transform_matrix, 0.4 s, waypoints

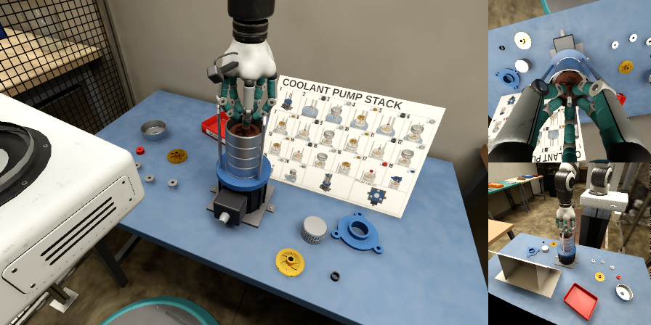R 460 -88 286, 0 0 -100, 86 51 0, 28, tips 0 -22 147, 21 -7 146, 13 18 147, -13 18 147, -20 -7 147. Base. Camera 34 -304 584, 66 33 -68, 48 -88 3
matrix: -0.509 0.861 -0.002 0.460 0.861 0.509 0.002 -0.088 0.003 0.000 -1.000 0.286; gripper: 0.028; thumb: 0.000 -0.022 0.147; index: 0.021 -0.007 0.146; middle: 0.013 0.018 0.147; ring: -0.013 0.018 0.147; little: -0.020 -0.007 0.147
base: 0.000 0.000 0.000

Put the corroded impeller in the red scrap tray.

matrix: -0.509 0.861 0.001 0.460 0.861 0.509 0.001 -0.089 0.001 0.002 -1.000 0.255; gripper: 0.026; thumb: 0.000 -0.020 0.147; index: 0.019 -0.006 0.146; middle: 0.012 0.016 0.147; ring: -0.011 0.017 0.147; little: -0.018 -0.006 0.147
